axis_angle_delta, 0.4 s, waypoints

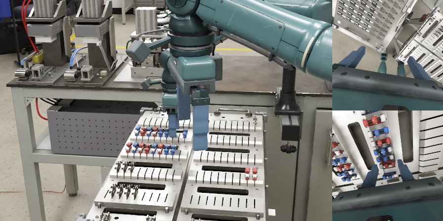R 450 -459 836, -1 0 -100, -32 -95 0, 50. L 531 174 1118, 0 0 -100, 0 -100 0, 110. Base. Camera 681 889 1432, -14 -92 -37, -99 16 -2

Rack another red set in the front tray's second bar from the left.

right position: 0.3 0.1 -0.4; rotation: -0.40 -0.91 -0.11 0.6
left position: 0.0 0.0 0.0
base: 0.0 0.0 0.0
